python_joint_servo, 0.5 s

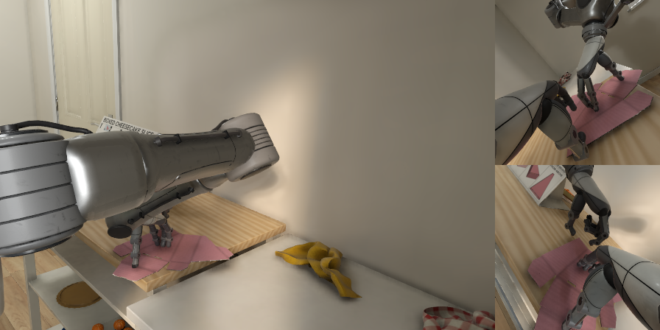R joints 88 24 -109 110 36 -68 117, 574 84 16, 1 0 -100, 99 17 1, 104, tips 9 -10 133, 25 112 135, 6 112 134, -11 113 131. L joints 55 44 -46 74 119 -71 -72, 676 145 47, -3 -34 -94, 11 93 -34, 29, tips 14 -19 122, 17 -82 124, 7 -47 80, -11 -43 72. Torso joints 761. Base. Camera -103 -596 527, 84 48 -27, 51 -86 6
right.servo_j([1.541, 0.423, -1.899, 1.925, 0.621, -1.188, 2.046])
right.gripper.move(0.104)
right.move_thumb(0.009, -0.010, 0.133)
right.move_index(0.025, 0.112, 0.135)
right.move_middle(0.006, 0.112, 0.134)
right.move_ring(-0.011, 0.113, 0.131)
left.servo_j([0.956, 0.762, -0.799, 1.289, 2.079, -1.232, -1.259])
left.gripper.move(0.029)
left.move_thumb(0.014, -0.019, 0.122)
left.move_index(0.017, -0.082, 0.124)
left.move_middle(0.007, -0.047, 0.080)
left.move_ring(-0.011, -0.043, 0.072)
torso.move(0.761)
base.move(0.000, 0.000, 0.000)

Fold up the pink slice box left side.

right.servo_j([1.535, 0.420, -1.900, 1.909, 0.647, -1.163, 2.027])
right.move_thumb(0.008, -0.010, 0.133)
right.move_middle(0.006, 0.113, 0.136)
left.servo_j([0.941, 0.722, -0.817, 1.198, 2.090, -1.246, -1.341])
left.move_thumb(0.015, -0.019, 0.122)
